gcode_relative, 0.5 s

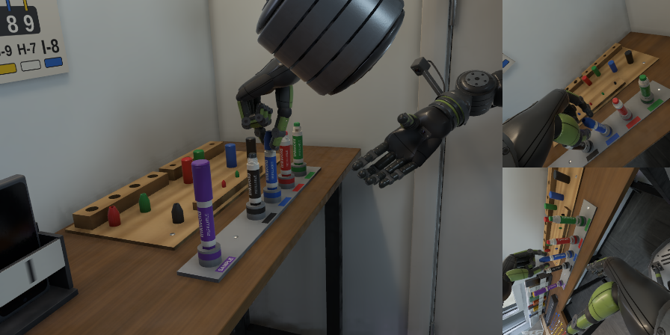R 232 113 833, -6 100 8, 61 10 -79, 96, tips 15 -12 123, 21 106 124, 4 106 125, -13 107 122, -28 104 102. L 357 243 854, 1 -3 -100, -97 -24 -1, 5, tips 4 -35 124, 25 -64 125, 7 -45 70, -10 -41 62, -21 -40 56. Camera -161 775 1045, 70 -65 -30, -70 -71 -6

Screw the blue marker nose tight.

T2 G91 G1 X0.0 Y0.0 Z0.0 A0.0 B0.0 C0.0 S0.0
T2 M100 (thumb) 7.4 -13.7 -3.0
T2 M100 (index) -3.6 14.0 -2.5
